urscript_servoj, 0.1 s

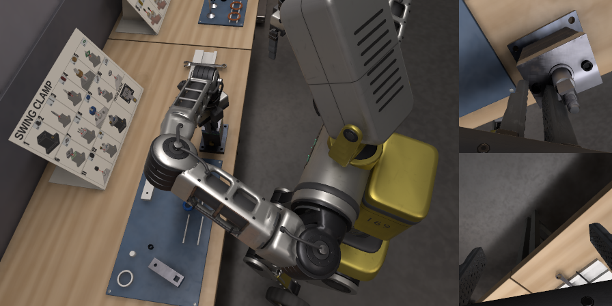R joints 0 103 20 122 -68 100 -130, 309 -360 234, 0 0 -100, 25 97 0, 110. L joints 107 -1 -110 82 -70 73 56, 416 -68 110, 0 0 -100, -36 -93 0, 17. Torso joints 348. Base. Camera 108 393 898, 24 -44 -87, -90 -44 -2
servoj([0.0017, 1.7951, 0.3503, 2.1221, -1.1883, 1.7413, -2.2628]) # right
rq_move(0) # right
servoj([1.8661, -0.0122, -1.9140, 1.4393, -1.2178, 1.2785, 0.9838]) # left
rq_move(216) # left
set_torso([0.348])
set_base([0.000, 0.000, 0.0000])

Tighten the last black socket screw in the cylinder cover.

servoj([1.8492, -0.0011, -1.8928, 1.4436, -1.2408, 1.2960, 0.7713]) # left
rq_move(255) # left
set_base([0.000, 0.000, 0.0001])
